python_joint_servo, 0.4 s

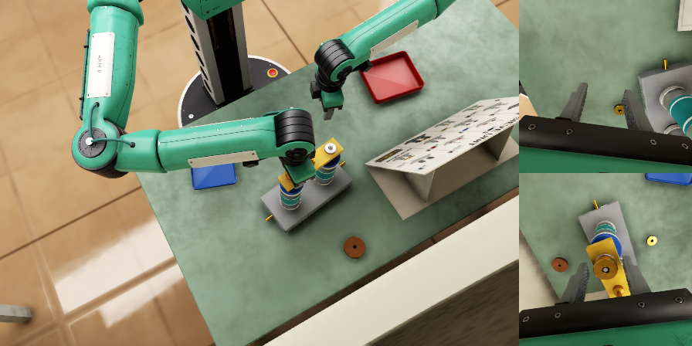R joints 79 34 -77 99 -98 97 -22, 595 -137 250, 0 1 -100, -100 9 0, 48. L joints 78 30 -97 118 -106 84 -22, 444 67 142, 0 0 -100, 93 -36 0, 50. Torso joints 653. Base. Camera 875 -342 1155, -33 15 -93, 51 86 -5
right.servo_j([1.384, 0.594, -1.351, 1.724, -1.707, 1.695, -0.382])
right.gripper.move(0.048)
left.servo_j([1.360, 0.527, -1.687, 2.064, -1.842, 1.464, -0.378])
left.gripper.move(0.050)
torso.move(0.653)
base.move(0.000, 0.000, 0.000)

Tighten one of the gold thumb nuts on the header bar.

right.servo_j([1.384, 0.594, -1.350, 1.724, -1.706, 1.696, -0.382])
right.gripper.move(0.038)
